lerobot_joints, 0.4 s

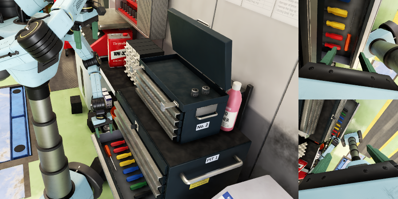R joints 112 8 -67 99 -63 110 -79, 291 21 1439, 0 0 -100, 0 -100 0, 110. L joints 3 37 -59 97 -164 62 13, 239 204 786, 14 -1 -99, -70 -71 -9, 69. Torso joints 505. Camera 847 -816 1825, -26 79 -56, 93 35 6
{"right_j1.pos": 111.8, "right_j2.pos": 7.7, "right_j3.pos": -67.4, "right_j4.pos": 99.1, "right_j5.pos": -63.0, "right_j6.pos": 109.8, "right_j7.pos": -79.4, "right_grip.pos": 100, "left_j1.pos": 2.7, "left_j2.pos": 37.2, "left_j3.pos": -58.7, "left_j4.pos": 97.2, "left_j5.pos": -164.5, "left_j6.pos": 62.2, "left_j7.pos": 12.6, "left_grip.pos": 63, "t1.pos": 504.9}

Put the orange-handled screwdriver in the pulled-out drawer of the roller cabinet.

{"right_j1.pos": 111.9, "right_j2.pos": 7.7, "right_j3.pos": -67.4, "right_j4.pos": 98.9, "right_j5.pos": -63.0, "right_j6.pos": 109.9, "right_j7.pos": -79.5, "right_grip.pos": 100, "left_j1.pos": 8.6, "left_j2.pos": 41.3, "left_j3.pos": -67.8, "left_j4.pos": 103.2, "left_j5.pos": -163.5, "left_j6.pos": 65.2, "left_j7.pos": 20.7, "left_grip.pos": 63, "t1.pos": 504.0}
